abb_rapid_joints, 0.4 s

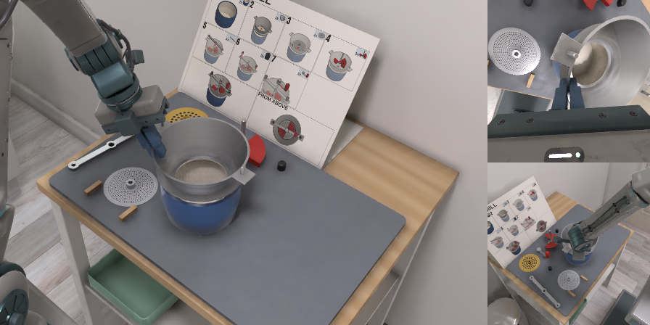R joints -25 23 4 122 -39 40 27, 473 124 162, 21 -32 -92, 51 -77 38, 3. Torso joints 530. Base. Camera -14 -419 857, 58 41 -71, 62 -78 5
MoveAbsJ [-24.8,23.2,3.9,122.1,-39.5,39.5,26.6], vmax, fine, tool0;
g_MoveTo 3.5;
Set_torso [530.0];
Set_base [0.0,0.0,0.0];

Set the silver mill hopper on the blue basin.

MoveAbsJ [-25.6,25.4,3.0,122.5,-41.3,37.5,28.6], vmax, fine, tool0;
g_MoveTo 0.0;
